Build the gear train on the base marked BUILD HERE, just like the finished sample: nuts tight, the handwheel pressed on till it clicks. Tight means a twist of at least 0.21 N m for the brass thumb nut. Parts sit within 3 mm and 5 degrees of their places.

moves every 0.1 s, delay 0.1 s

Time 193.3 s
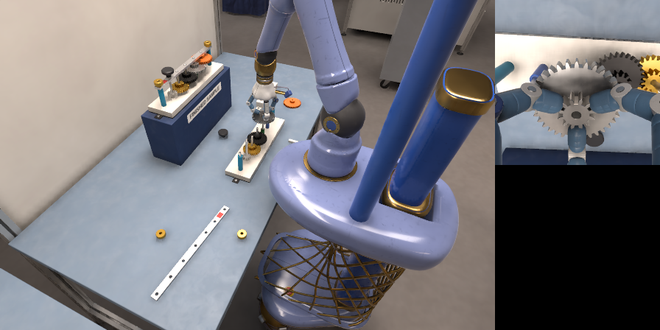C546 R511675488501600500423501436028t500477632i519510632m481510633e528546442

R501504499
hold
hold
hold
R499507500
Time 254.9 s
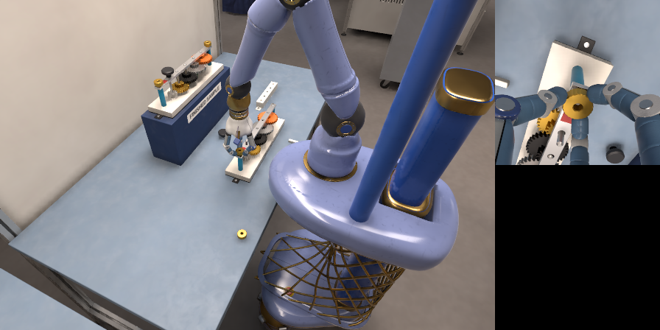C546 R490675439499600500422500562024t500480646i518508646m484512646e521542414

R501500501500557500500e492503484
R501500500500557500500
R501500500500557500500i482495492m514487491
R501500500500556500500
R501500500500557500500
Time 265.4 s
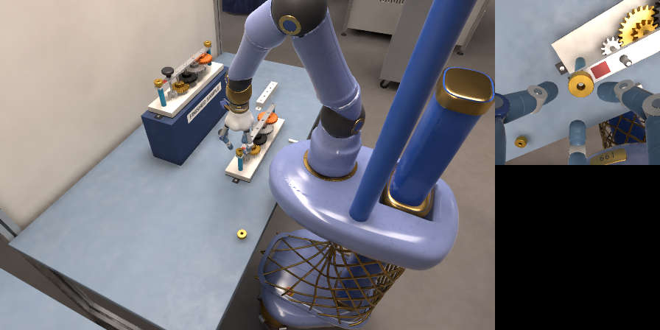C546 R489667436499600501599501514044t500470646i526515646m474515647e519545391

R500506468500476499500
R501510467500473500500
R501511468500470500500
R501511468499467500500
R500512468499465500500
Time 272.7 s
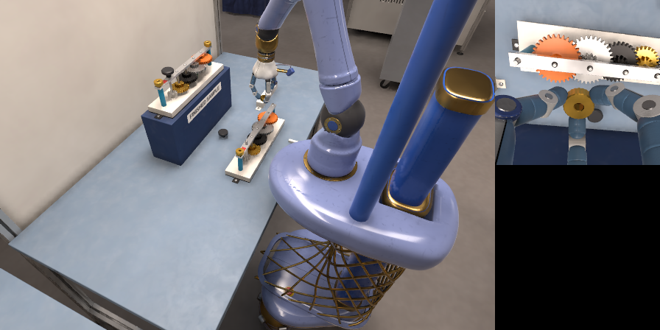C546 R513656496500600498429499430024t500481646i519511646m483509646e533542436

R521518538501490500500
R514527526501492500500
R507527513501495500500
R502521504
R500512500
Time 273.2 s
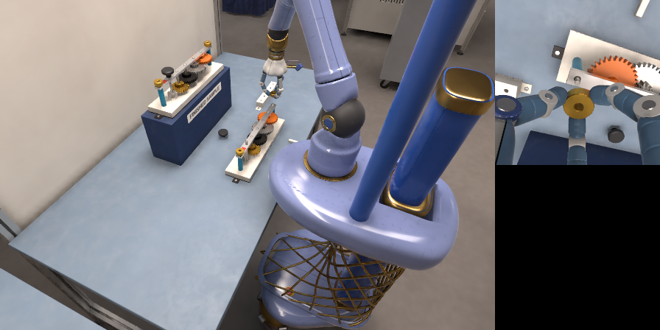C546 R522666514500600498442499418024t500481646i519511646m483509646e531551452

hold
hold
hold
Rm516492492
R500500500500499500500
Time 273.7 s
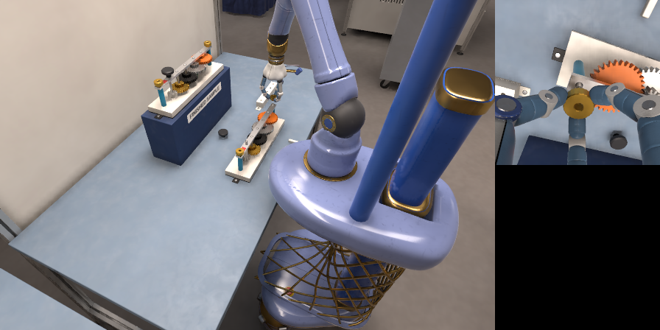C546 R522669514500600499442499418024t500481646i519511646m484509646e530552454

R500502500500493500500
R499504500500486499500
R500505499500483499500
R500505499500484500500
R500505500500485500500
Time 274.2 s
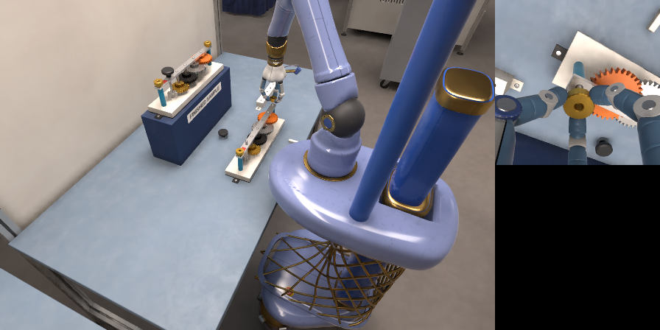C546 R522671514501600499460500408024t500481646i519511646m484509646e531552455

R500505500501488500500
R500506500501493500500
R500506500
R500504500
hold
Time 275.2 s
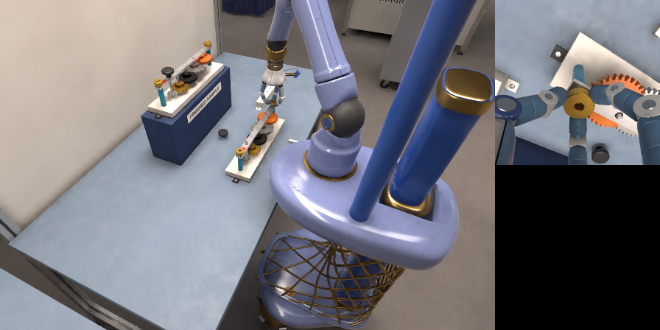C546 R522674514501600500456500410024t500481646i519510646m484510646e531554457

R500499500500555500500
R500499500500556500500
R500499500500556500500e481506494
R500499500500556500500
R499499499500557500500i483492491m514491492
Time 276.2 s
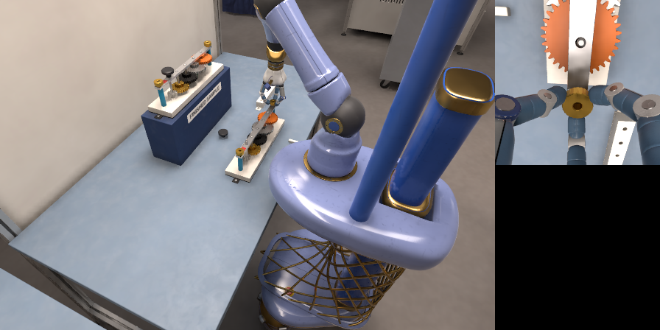C546 R522674513500600500445500584024t500480646i519510645m483508646e512561451

R498498500500556500500
R498498500500556500500
R499498501501557500500
R499498501501557500500e483514495
R499498501500557500500
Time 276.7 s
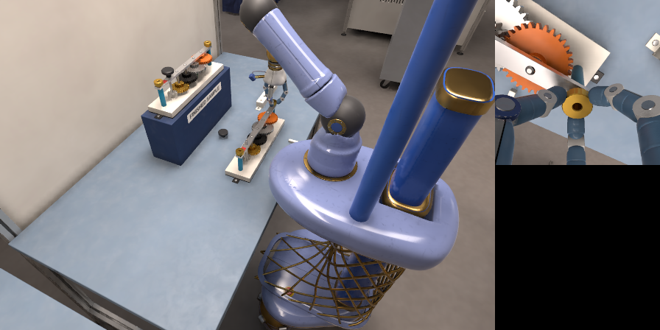C546 R522674512500600500547500588024t500480646i518510645m483508646e503567448

R499498501500556500500
R499498501501557500500e486515495
R499498501501557500500t500513494i487490493m517492492
R500498502500557500500
R500498502500557500500e489516497
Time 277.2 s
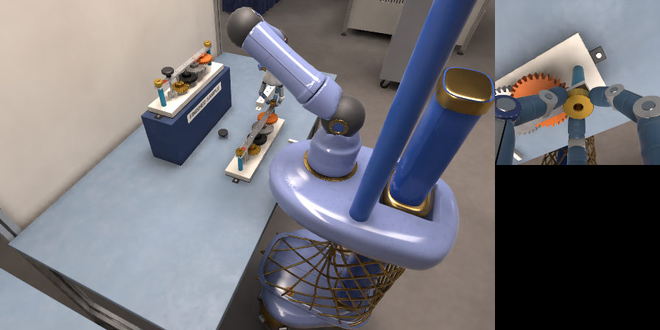C546 R521674513500600501600500502024t500481646i518511646m482509647e495575445

R500498502501556500500
R500498501501556500500e490515497
R501498501500557500500
R501498501500557500500
R501498501500557500500i485489491m516490491e492515498
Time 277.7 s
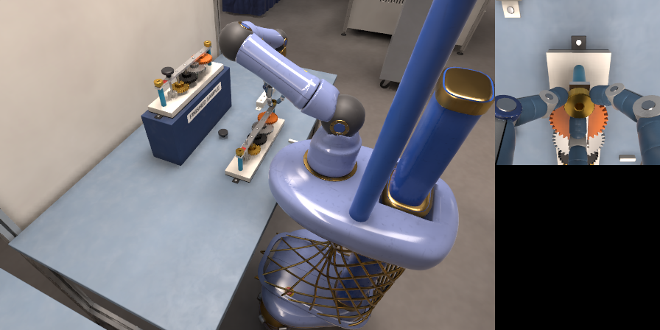C546 R521674514501600500550500413024t500481646i519511646m483510647e489583444

R501498501500553500500
R501498500500533500500
R501498500500512500500
hold
hold
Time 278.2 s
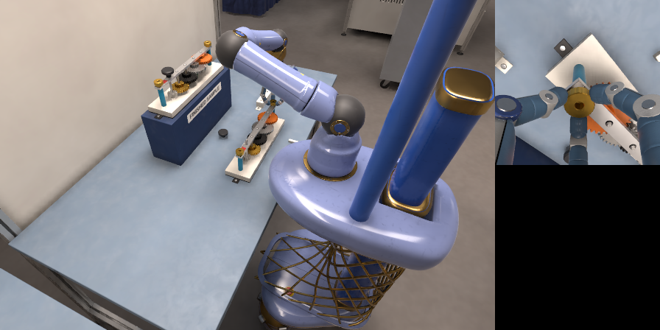C546 R521674514500600500491500400024t500481646i520510646m484510647e487588443

R500499500500500500500t500512495i483491491m514489492
hold
hold
R500499500
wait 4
Rt500511495i484491492m514490492
R501499500500498500500t500506498i492496497m507495497
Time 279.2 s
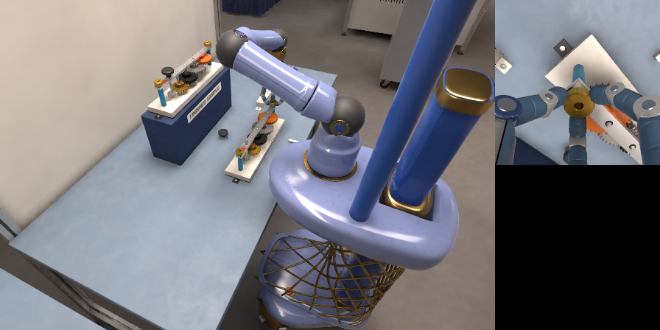C546 R521674514500600500491500400024t500481646i519511646m484510647e487588443

R501498500500492500500t500499500i500500501m500500501
R501498500500473500500i501500500m499501500
R501499500500454500500t500499499i502500499m499501499e505489501
R501499500500444500500t500498500i502500499m499501499
R501500500500442500500t500497500i503501500m499502499
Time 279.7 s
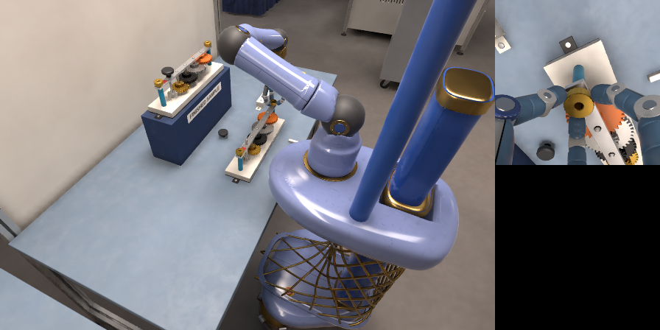C546 R521674514500600500529500404028t500479646i520512646m481510648e488585444

R500499500500443500500t500495500i503502500m496504499e508486501
R500499500500442500500t500496500i502501500m495504499
R500500500500442500500m497502500
R500499500500442500500m499500500e511485502
R500499500500442500500
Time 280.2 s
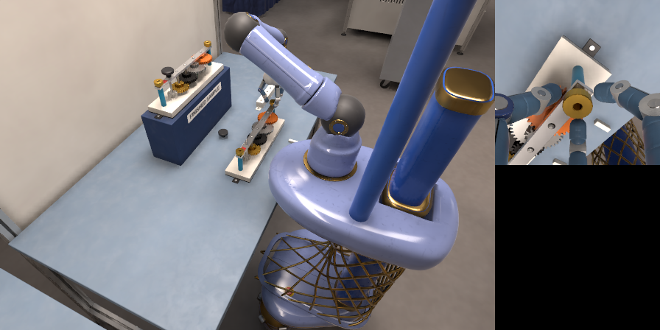C546 R521674513500600500598500481038t500474646i523513646m476514646e494577445

R499500500500443500500
R500500500500443500500e513486504
R500499500500442500500
R500499500500442501500
R501500500500442501500e516487505
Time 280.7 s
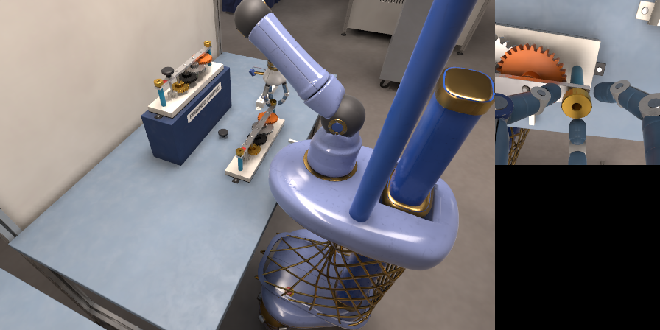C546 R521674513500600500563500578038t500473646i523513646m476514646e501569447

R501500500500443500500
R499499500500443500500
R500499501500443500500
R500500500500443500500
R500500500500442500500e515491505
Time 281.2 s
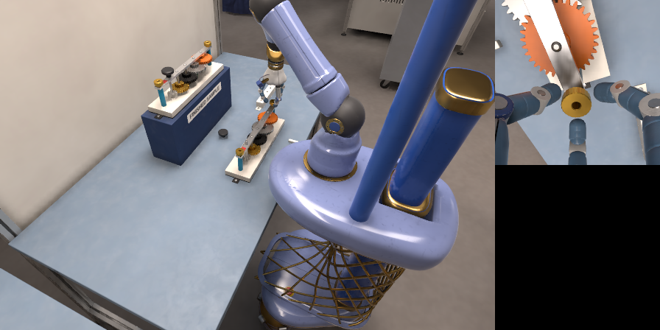C546 R522674513499600500460500592038t500473646i524513646m476514646e510561450

R500499500500442500500
R500499500500442500500
R500499500500443500500
R500500500500443500500
R500500500500443500500e515495505
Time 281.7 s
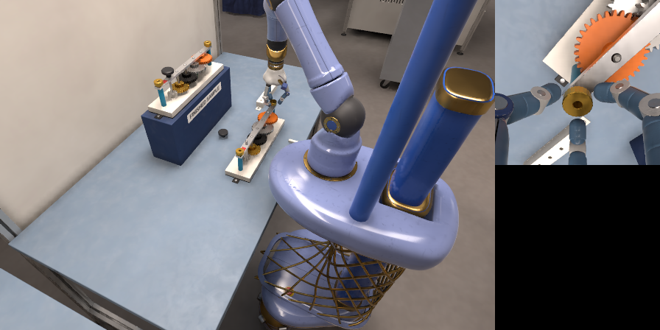C546 R522674513500600499400500508038t500473646i524513646m476514646e520556453

R500499500500443500500
R500499500500442500500
R501500500500443500500
R500500500500447500500
R500500500500467500500
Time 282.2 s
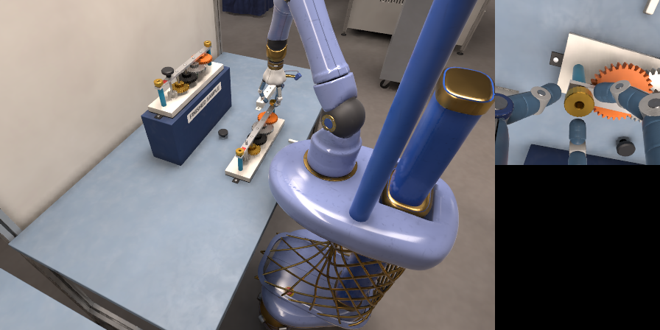C546 R522674514501600499455500411038t500473646i524513646m476514646e531553457

R500499500500488500500
hold
hold
R500500500500502500500t500502500i498500500m502499500
R500500500500504500500t500504500i496499500m504498500
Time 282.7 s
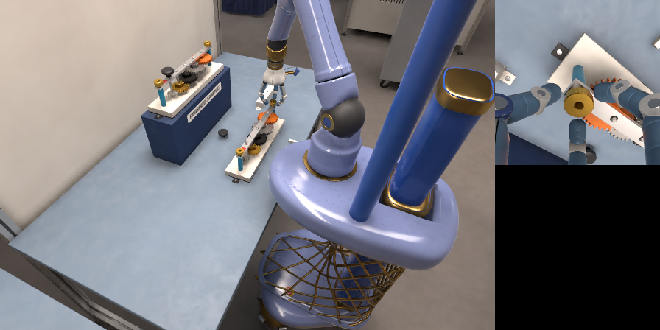C546 R522674514501600499474500403038t500473646i524513646m476514646e532553457

R500500500500506500500t500504500m504498500
R500500500500510500500t500504500i497498500m504498500
R500500500500528500500t500504500i497498500m504497500e489502496
R500500500500547500500t500504500i497498500m504497500
R500500500500556500500t500504500i501501500m499500500
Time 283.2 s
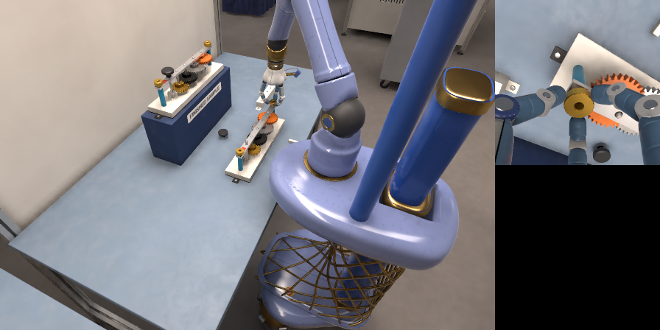C546 R522674514501600499452500412028t500479646i520511646m481512647e530554457

R500500500500557500500t500504498i494498497m505497497
R500500500500557500500t500508496i487494494m511493494e480506493
R499500499500557500500t500512494i481491491m516490491
R499500499500557500500m515492493
R499500500500556500500i483492492
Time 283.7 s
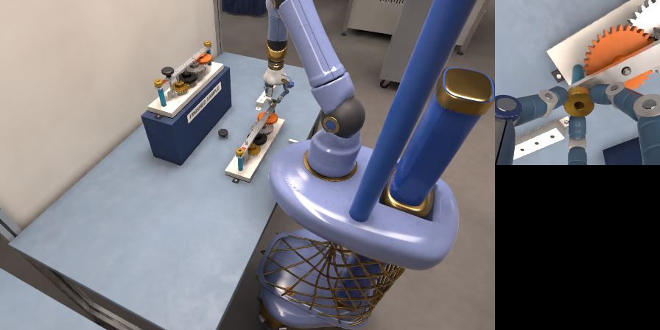C546 R523674513500600499400500499025t500480646i519510646m483509646e520557453

R499500500500557500500
R499499500500557500500i484492492e480510494
R499500500500557500500
R499500501500557500500
R499500501500557500500
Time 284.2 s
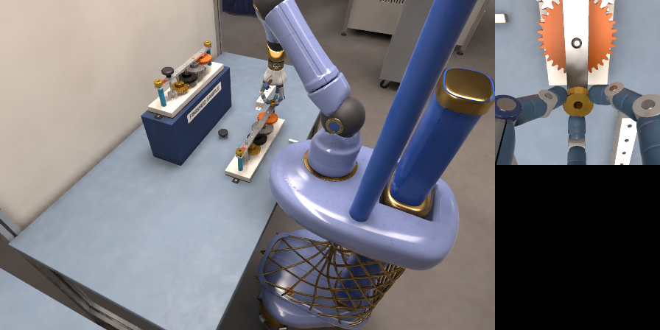C546 R522674513499600500451500587024t500480646i519510646m483509646e511561450

R499500501500557500500e481514494
R499500501500557500500
R499500501500557500500
R499500501500557500500e483515495
R499500502500557500500t500513494i485492493m516495493
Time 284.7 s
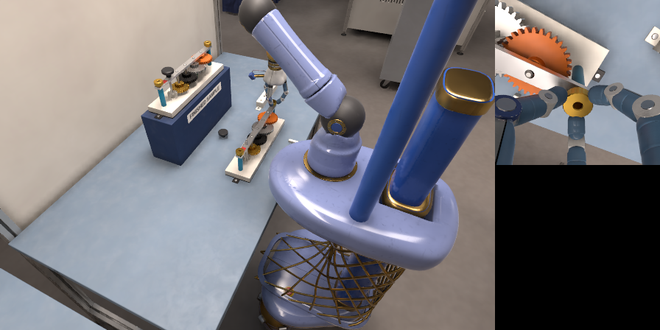C546 R522674512499600500554500584024t500480646i518510646m482509646e502568447

R500500502500557500500
R500500501501557500500e486516496
R500500501501557499500
R500500502500557500500
R501500502500557500500e490516499
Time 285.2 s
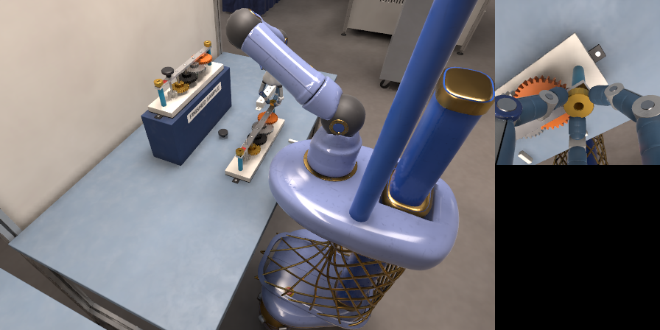C546 R521674513500600501600500493024t500481646i519511646m483510646e493577445

R501500501500557500500
R501500501500557500500t500511495i485491492m516492492e491517499
R502500501500557500500
R501500500500557500500
R501500500500554500500e493514499
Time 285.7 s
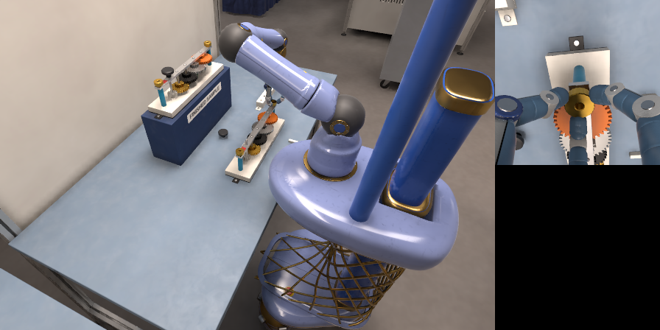C546 R521674514501600500541500409024t500482646i519511646m483511646e488585444

R501500500500533500500
R501500500500512500500
Rt500509496i486493493m512494494
Rt500507496i488494494m510495495
Rt500506497i490495496m508496496
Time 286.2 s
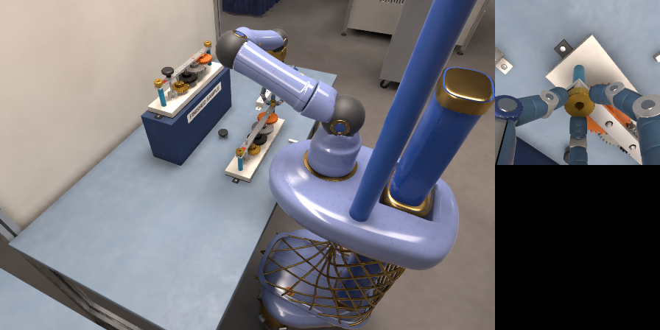C546 R521674514500600500491500400024t500481646i519510646m483511646e487589443

R500500500500498500500t500502499i497498499m503499499
R500500500500492500500t500500501i501500500m500501500
R500500500500473500500t500499500i501500500m499501500
R501500500500453500500t500499500i501500500m499501500e505490501
R500500500500444500500t500498500i502501500m499501500
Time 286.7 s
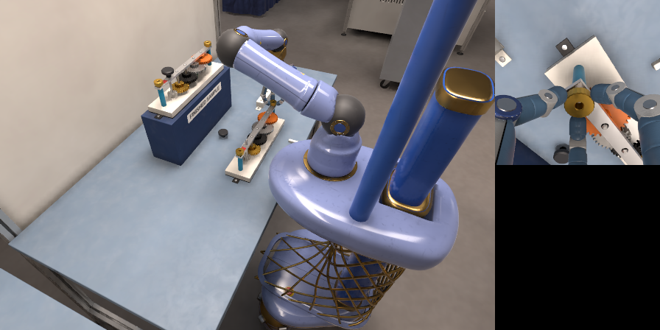C546 R521674514500600500510500400028t500480647i521511647m481511647e487587444

R500500500500443500500t500495500i504502500m497502500
R500499500500443500500t500495500i502502500m496502500e508485501
R501499500500442500500t500496500
R500500499500442500500
R500500500500443500500t500499500e510486502
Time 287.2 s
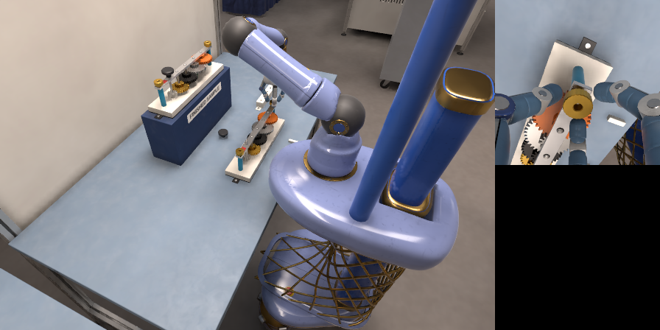C546 R521674513500600500592500461037t500474646i523513647m477514647e492579445

R500499500501443500500
R500499500500442500500
R500500500500442500500e513486504
R500500501500443500500
R500500500500442500500
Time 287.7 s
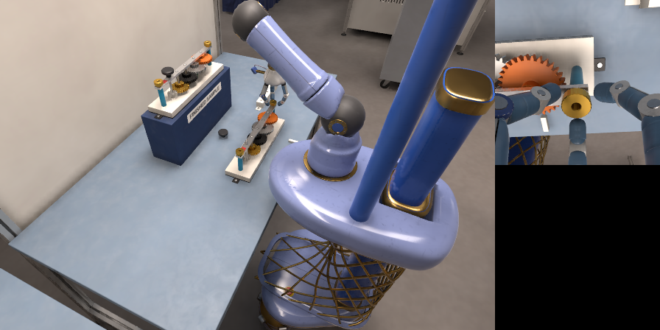C546 R521674513500600501578500563038t500473647i523513647m476514647e499571447

R501499500500442500500e516486505
R500499500500442500500
R499500500499443500500
R500500500499443500500
R501499500500442500500e516489504
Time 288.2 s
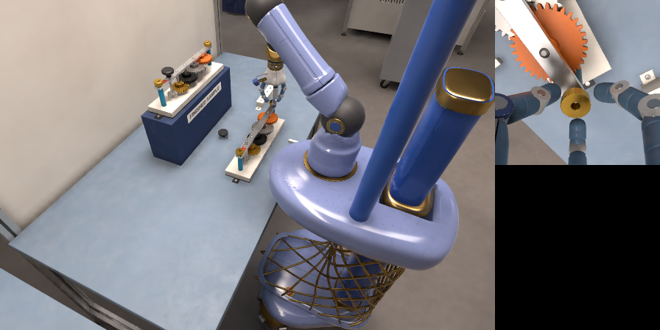C546 R522674513499600500481500598038t500473647i523513647m476514647e508563450

R500499500500442500500
R500500500500442500500
R500500500500443500500
R500499499500443500500e517492504
R500499499500442500500
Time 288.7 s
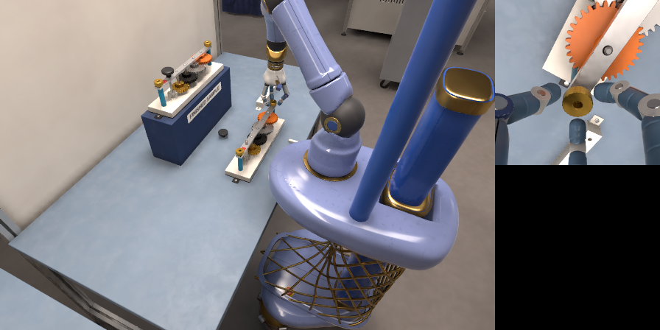C546 R522674513500600499404500529038t500473647i523513647m476514647e517558453

R500500500500442500500
R501500501500443500500
R500500500500443500500e515496505
R500499499500442500500
R500499499500447500500
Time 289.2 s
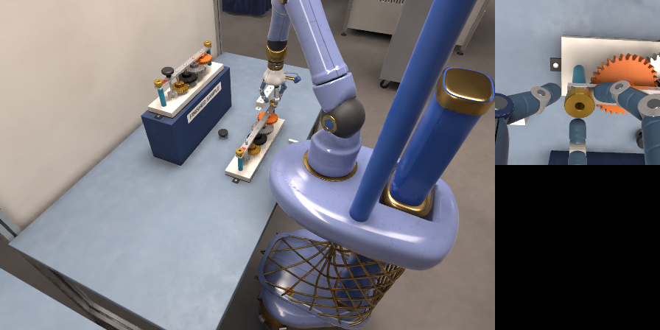C546 R522674514501600500430500429038t500473647i523513647m476514647e527555456

R500499500500467500500
R500500500500488500500
hold
R500500500
Rt500503500i498499500m503498500
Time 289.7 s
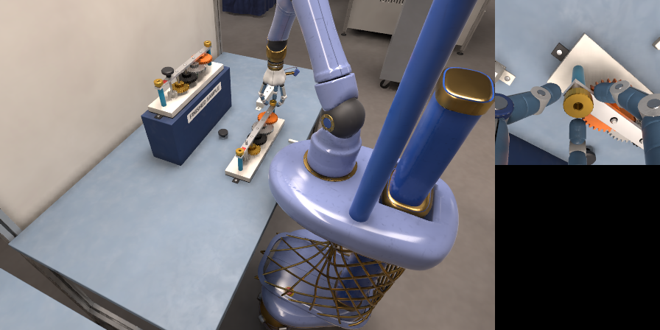C546 R522674514501600500474500403038t500473647i523513647m476514647e531553457

R500500500500502500500t500505500i496498500m505497500
R500500500500504500500i496498500
R500500500500506500500t500505500i496498500m505497500
R500500500500510500500t500505500i496498500m505497500
R500500500500528500500t500505500i499500500m501499500
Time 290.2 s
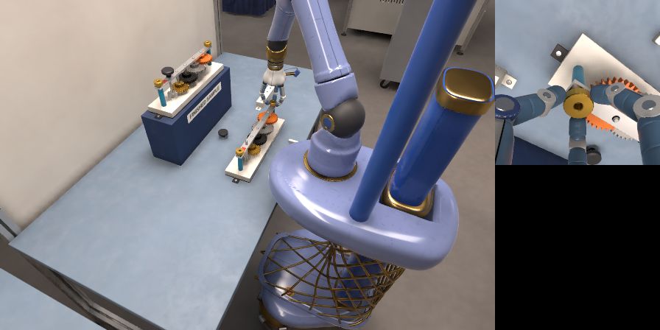C546 R522674514501600500467500405028t500479647i520511647m481511647e531554457

R500500500500547500500t500503499i495498498m505497498e484504495
R500500500500556500500t500507496i488494494m511493494
R499500500500556500500t500512494i482491491m517489490
R500500500500557500500t500512494
R500500500500557500500t500512494e480507494
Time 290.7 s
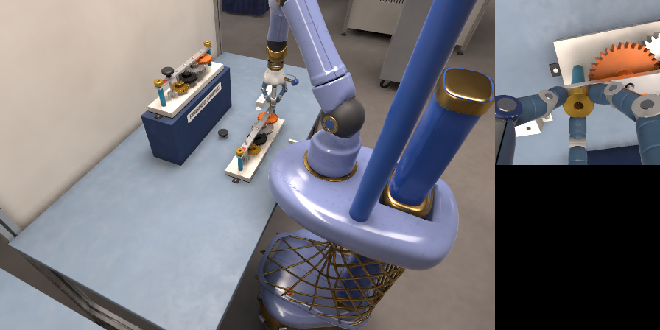C546 R522674514500600499406500467024t500481646i519509646m483510646e524555455

R499500500500557500500
R499499500500557500500
R500499500500557500500i483493492m515492492
R500500501500557500500e480510494
R499499501500557500500
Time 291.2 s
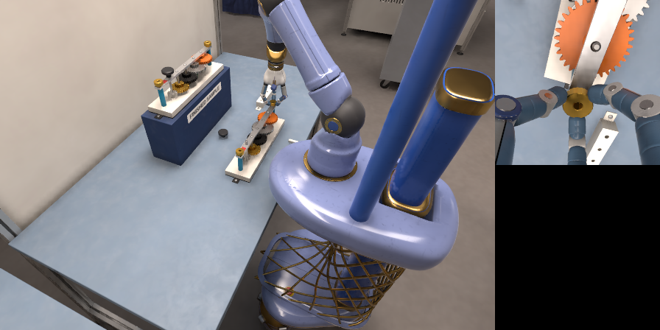C546 R522674513499600499426500567024t500480646i519509646m483510646e514559452

R499499501500557500500
R500500501500557500500
R500500501500557500500e481514494
R499499501500558500500
R499499501500557499500
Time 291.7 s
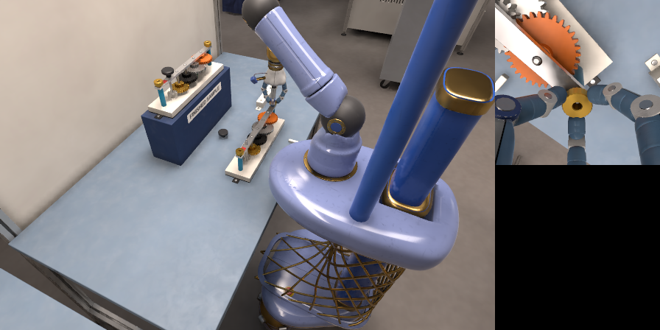C546 R522674512499600500524501597024t500480646i518509646m482509646e504566449

R500500501501557500500
R500500501501557500500e484515495
R500499501500557500500
R500500501500557500500
R500500501500557500500e488516496
